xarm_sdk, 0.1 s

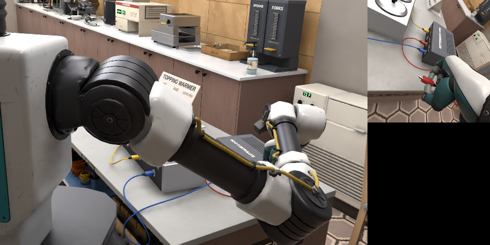R 487 -466 114, -1 7 -100, 97 24 1, 3, tips 18 33 106, 18 58 107, 6 45 63, -10 43 56, -22 42 51. Base. Camera -526 -326 600, 94 9 -33, 11 -99 5
arm.set_servo_cartesian([487.0, -466.1, 113.6, 179.7, -4.2, 103.9])
arm.set_gripper_position(31)
arm.move_thumb(17.6, 33.1, 106.3)
arm.move_index(18.4, 58.1, 107.5)
arm.move_middle(6.4, 45.1, 62.8)
arm.move_ring(-10.2, 42.6, 56.4)
arm.move_little(-21.9, 41.9, 51.1)
base.move(0.0, 0.0, 0.0)

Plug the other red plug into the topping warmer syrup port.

arm.set_servo_cartesian([486.9, -466.4, 113.5, 179.6, -4.2, 103.9])
arm.set_gripper_position(4)
arm.move_thumb(17.7, 37.0, 104.4)
arm.move_index(19.3, 52.3, 104.6)
arm.move_ring(-10.4, 42.8, 56.2)
arm.move_little(-21.5, 41.9, 51.0)
base.move(31.8, 47.2, -4.0)
